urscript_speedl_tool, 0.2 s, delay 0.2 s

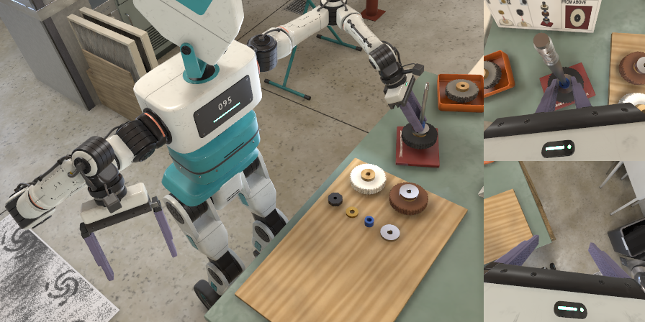R -345 827 520, 11 94 -32, -95 0 -32, 128. L 394 1055 1074, 45 87 -22, -45 0 -89, 33. Camera 1166, -11 72 68, 99 15 0

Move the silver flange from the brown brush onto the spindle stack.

speedl(in_tool([0.000, 0.000, 0.000, 0.00, 0.00, 0.00]), a=5) # right
rq_move(0) # right
speedl(in_tool([0.000, 0.000, 0.000, 0.00, 0.00, 0.00]), a=5) # left
rq_move(154) # left
